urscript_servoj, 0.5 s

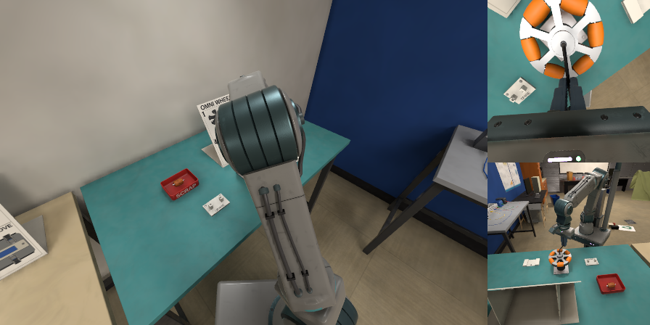R joints -47 26 -48 93 16 71 172, 543 87 175, -3 -7 -100, 8 -99 7, 4. Torso joints 465. Base. Head -2 43. Camera 6 142 622, 73 -2 -68, -3 -100 0
servoj([-0.8232, 0.4571, -0.8295, 1.6258, 0.2755, 1.2419, 3.0099])
rq_move(245)
set_torso([0.465])
set_base([0.000, 0.000, 0.0000])
set_head([-0.0332, 0.7505])

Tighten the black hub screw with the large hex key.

servoj([-0.7830, 0.4335, -0.7988, 1.6403, 0.2847, 1.2298, 2.8775])
rq_move(255)
set_base([0.000, 0.000, 0.0061])
set_head([-0.0347, 0.7502])
